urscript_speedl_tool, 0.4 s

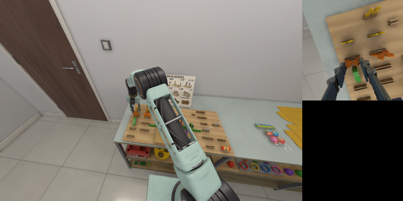R -129 646 562, 0 100 1, 99 0 -14, 42. Base. Camera 735, 0 68 73, 100 0 0

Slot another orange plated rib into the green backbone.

speedl(in_tool([-0.007, 0.022, -0.100, 0.00, 0.00, 0.06]), a=5)
rq_move(192)
set_base([0.000, 0.000, 0.000])
